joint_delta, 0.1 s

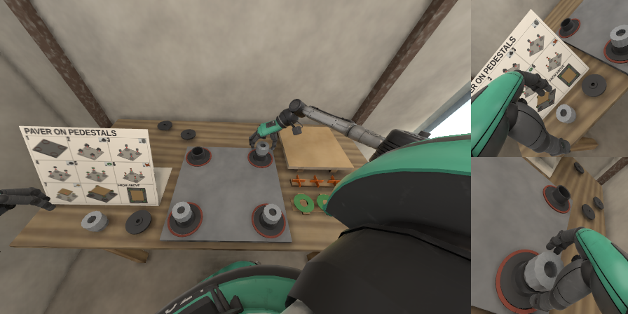R joints 37 64 -41 73 106 -63 -70, 490 -404 83, 0 0 -100, 52 85 0, 76, tips 15 1 124, 24 93 125, 6 93 125, -10 40 66, -22 40 59. L joints 94 94 -95 123 100 -51 -21, 401 298 232, 0 0 -100, -71 70 0, 84, tips 15 2 124, 23 -96 126, 6 -96 125, -10 -40 66, -21 -39 59. Torso joints 309. Base. Head -28 45. Camera 98 -38 585, 58 -33 -74, -47 -88 3

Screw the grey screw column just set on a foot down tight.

R570434490393487360336499t500499500i500500500m500500500r500500500l500500500 L500500500500500500500501t500500500i500500500m500500500r500500500l500500500 B500500500
